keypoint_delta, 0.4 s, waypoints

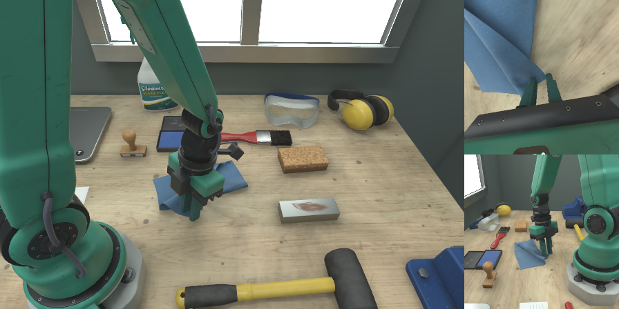R -74 499 335, -15 98 -15, 70 0 -71, 19. Camera 514, 2 70 71, 100 -3 0

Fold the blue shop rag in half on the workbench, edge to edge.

R498501500504500497495500506
